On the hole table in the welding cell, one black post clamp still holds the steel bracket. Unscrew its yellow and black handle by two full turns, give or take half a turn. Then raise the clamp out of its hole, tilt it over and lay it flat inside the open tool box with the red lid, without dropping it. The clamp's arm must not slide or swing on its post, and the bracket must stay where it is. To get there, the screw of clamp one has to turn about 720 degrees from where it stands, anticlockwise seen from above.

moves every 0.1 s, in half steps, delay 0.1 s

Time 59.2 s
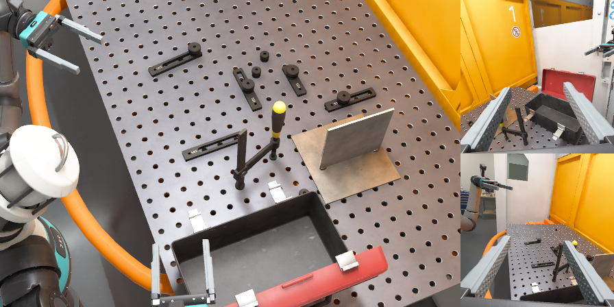C558 R477769368491508599600499509080e456826300 L424754470589507455455504411080e359815480

hold
R500506500 L500506500
R500520500e500520500 L500520500e500520500
R500536500e502536499 L500536500e500536500
R500544500e500544500 L500544500e500544500
R500546500e496546502 L500546500e501546497
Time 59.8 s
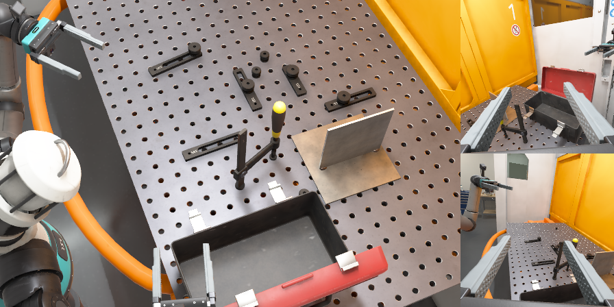C558 R477774368491508599600500509080e456830300 L424760470589507455455503411080e359820480

R500544500e498542501 L500544500e499544498
R500530500e505532498 L500530500e498532505
R500514500 L500514500
hold
hold
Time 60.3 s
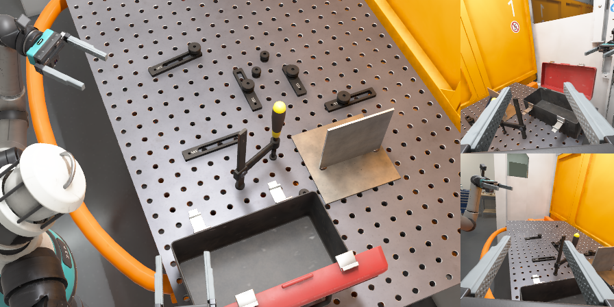C558 R477782368491508599600499509080e456840300 L425768470589507455455504411080e359829480

hold
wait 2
L501500502
L506500504497500499500
L512500508496500500500
L517500514494502501500e515502504
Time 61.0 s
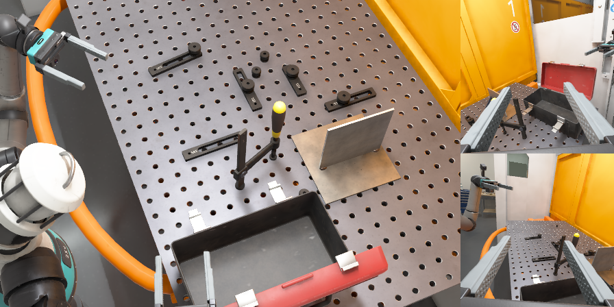C558 R477782368491508599600499509080e456839300 L425768470589507455455503411080e359829480

L523502518491502500500e522504505
L532504523489500500500e523506503
L537504525489502500500e526504504
L544506526487502501500e528504505
L554510528486502502500e533504505
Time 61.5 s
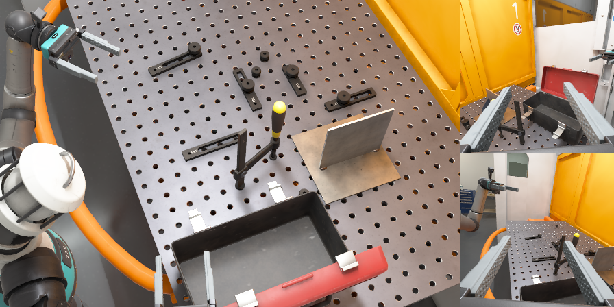C558 R477782368491508599600499509080e456839300 L432769475588503453453496412080e364829481

L563514529485502505500e537502503
L570518526485502507500e539500504
L578522522487502506500e544500505
L584526517488502508500e545498504
L591530512490502511500e548492505
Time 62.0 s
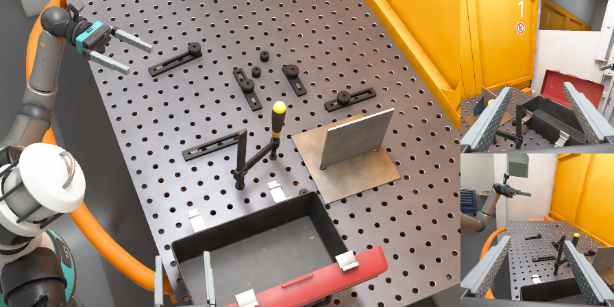C558 R477783368491508599600499509080e456840300 L448772482587500451451483414080e375830483

L595536508491500515500e550490504
R500500500 L599540502494500516500e552488503
L601546496498500516500
L600548493502500519500
L595552488504498520500
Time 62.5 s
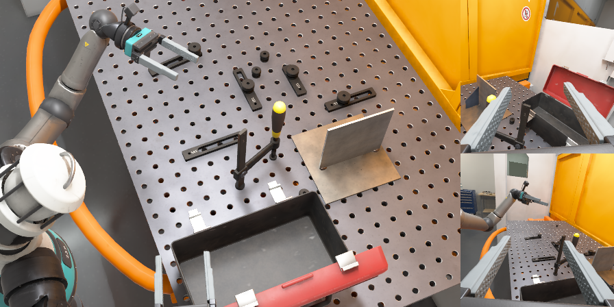C558 R477782368491508599600499509080e456839300 L477783484585508448453470417080e389826484

L590554486509498520500e544474500
L586558486512498521500e542468501
L578558489515496519500e541468499
L571558492518494520500e539470498
L564556496520494520500e536468497
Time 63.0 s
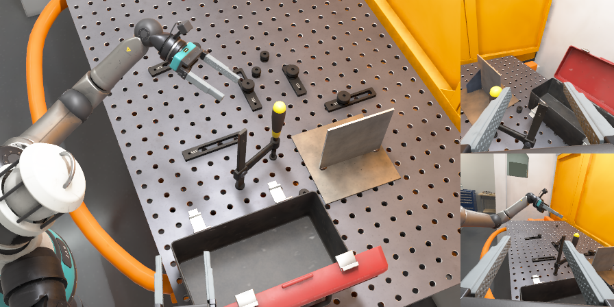C558 R477782368491508599600499509080e456839300 L501797481582529451460469414080e402819484

L554552502522494519500e531466497
L545548508523494516500e527468497
L537542514523494516500e524468496
L530536517524492514500e523472497
L522530521523492512500e519472498
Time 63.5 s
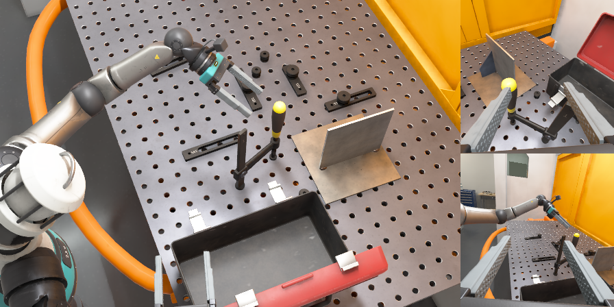C558 R477783368491508599600499509080e456840300 L514810481578549462468479408080e411809483

L517528523521494513500e518472496
L515520524517494510500e517478495
L512516521517494508500e514482496
L506512519513496505500e506484499
L504508518511496504500e504486500
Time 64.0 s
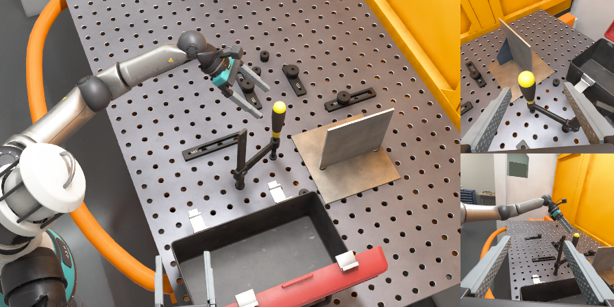C558 R477782368491508599600499509080e456839300 L520818488574564478476495403080e416803482

L503504512
L502500504503500501500
hold
hold
L511510500500500500470
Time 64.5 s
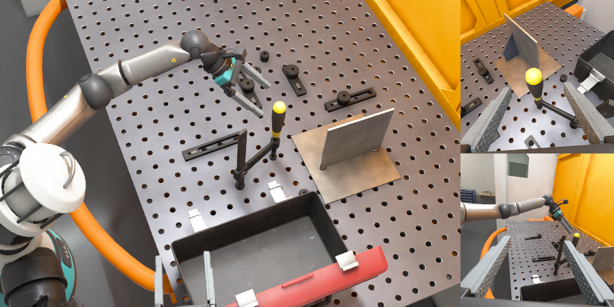C558 R477782368491508599600500509080e456839300 L521819490572567483477500403080e417801482

L521520497
L528526494
L531528495
L533530496
L531530497
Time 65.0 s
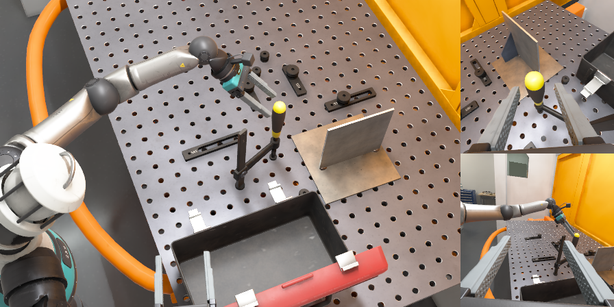C558 R477782368491508599600499509080e456839300 L527824490572567483477500403050e422802478

L529526496
L523520497502498499476
L513510499
L504504500
hold
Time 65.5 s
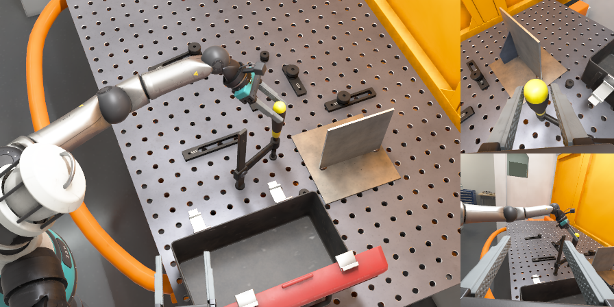C558 R477782368491508599600499509080e456839300 L533830489573567484478500402035e429802472

L500500500500498500500
L501500502500490500500
L500498504500478500500
L501498506501466502490
L501498506501456502500
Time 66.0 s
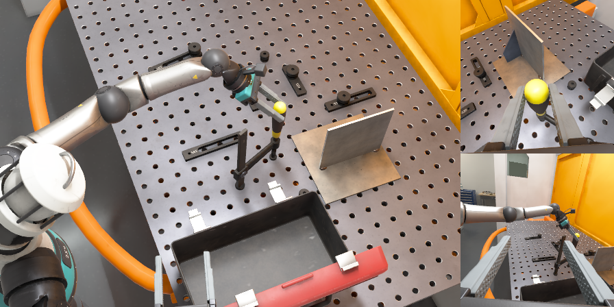C558 R477782368491508599600499509080e456839300 L534830489573567488483500401033e427803474

L501498506502452499500
L499496507502450499500
L499496507502450499500
L501496506502450499500
L500496504501450497500
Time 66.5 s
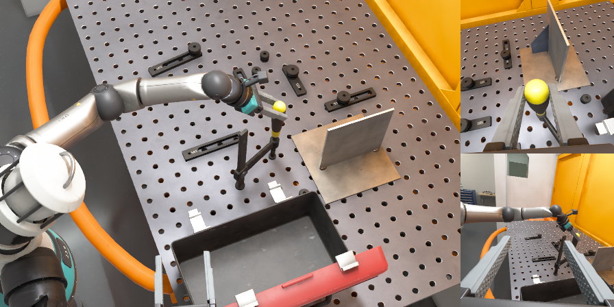C558 R477782368491508599600499509080e456839300 L533830490570568522529501404033e425804475

L500496504501452497500
L500496504501450497500
L497496503502450499500
L497498503500450500500
L499498503500454500500e547466439
